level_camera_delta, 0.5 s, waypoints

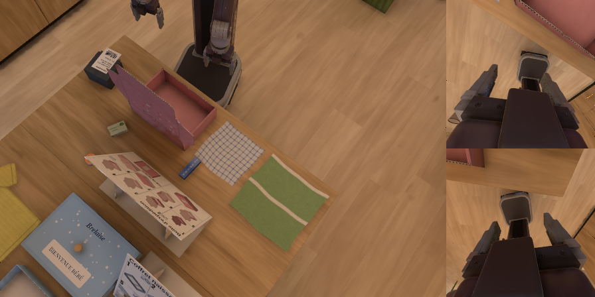R -259 1158 1016, 0 100 0, -94 0 35, 94. L 29 1177 813, 0 100 0, -94 0 35, 94. Base. Camera 1355, 3 93 37, 100 -4 0

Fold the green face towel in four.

R501500499500500500500 L501500499500500500500 B515550488
